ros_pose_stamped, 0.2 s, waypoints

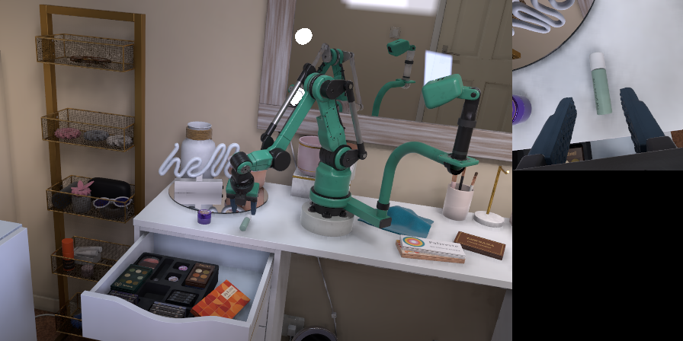R 230 -71 812, -35 -37 -86, -72 69 0, 39. Camera 869 862 1324, -55 -77 -34, -83 56 8
pose: {position: {x: 0.2295, y: -0.0707, z: 0.8119}, orientation: {x: 0.378, y: -0.888, z: 0.103, w: 0.242}}
gripper: {position: 0.0390}

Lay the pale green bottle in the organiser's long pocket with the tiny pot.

pose: {position: {x: 0.2273, y: -0.0708, z: 0.7999}, orientation: {x: 0.377, y: -0.888, z: 0.103, w: 0.242}}
